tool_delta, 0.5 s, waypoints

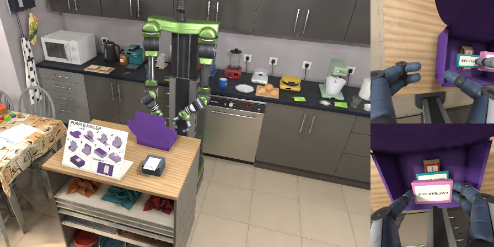R -162 1128 1776, 0 100 0, -95 0 33, 70, tips 0 -43 145, 12 45 146, -12 44 146. L 0 1124 1746, -27 93 -27, -93 -17 33, 40, tips 0 29 129, 12 -28 131, -12 -28 130. Base. Camera 1249, 2 52 85, 100 -4 0

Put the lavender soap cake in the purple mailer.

R502499562500500499485t500512499i500487499m500488499 L500500500500500500501t500500500i500500500m500500500 B500500500
